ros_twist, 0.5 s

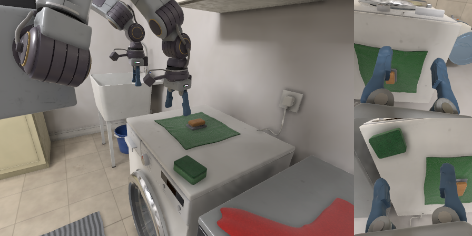R 326 -253 205, 7 -1 -100, 4 100 -1, 72. L 349 17 234, -1 0 -100, 36 93 0, 55. Base. Camera -42 -631 399, 64 66 -40, 73 -68 5

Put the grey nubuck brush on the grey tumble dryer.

right_twist: {linear: {x: 0.181, y: 0.109, z: -0.092}, angular: {x: -0.02, y: -0.24, z: -0.12}}
right_gripper: {position: 0.069}
left_twist: {linear: {x: 0.112, y: 0.049, z: -0.115}, angular: {x: -0.01, y: -0.01, z: -1.12}}
left_gripper: {position: 0.046}
cmd_vel: {linear: {x: 0.000, y: 0.000}, angular: {z: 0.000}}
